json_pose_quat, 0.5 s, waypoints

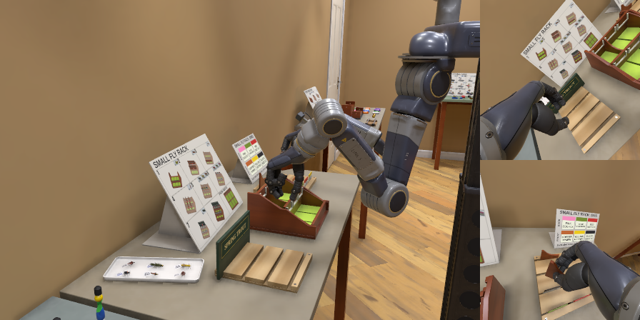R 536 -187 152, 24 26 -94, 82 -57 5, 1, tips 15 38 123, 23 54 125, 6 54 125, -10 41 57, -22 41 51. L 376 393 219, 0 0 -100, -97 24 0, 24, tips 15 -27 124, 23 -66 126, 7 -66 125, -10 -40 66, -22 -39 59. Base. Camera 112 1344 576, 37 -89 -26, -93 -38 0
{"right": {"position": [0.536, -0.187, 0.152], "rotation": [0.059, -0.871, -0.459, -0.167], "gripper": 0.001, "thumb": [0.015, 0.038, 0.123], "index": [0.023, 0.054, 0.125], "middle": [0.006, 0.054, 0.125], "ring": [-0.010, 0.041, 0.057], "little": [-0.022, 0.041, 0.051]}, "left": {"position": [0.376, 0.393, 0.219], "rotation": [0.001, -0.616, 0.788, -0.001], "gripper": 0.024, "thumb": [0.015, -0.027, 0.124], "index": [0.023, -0.066, 0.126], "middle": [0.007, -0.066, 0.125], "ring": [-0.010, -0.040, 0.066], "little": [-0.022, -0.039, 0.059]}, "base": [0.000, 0.000, 0.000]}

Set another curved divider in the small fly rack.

{"right": {"position": [0.510, -0.105, 0.184], "rotation": [0.031, -0.940, -0.288, -0.178], "gripper": 0.000, "thumb": [0.017, 0.055, 0.117], "index": [0.022, 0.046, 0.121], "middle": [0.006, 0.045, 0.121], "ring": [-0.010, 0.042, 0.056], "little": [-0.021, 0.041, 0.051]}, "left": {"position": [0.376, 0.393, 0.220], "index": [0.023, -0.067, 0.126], "ring": [-0.010, -0.040, 0.065]}}
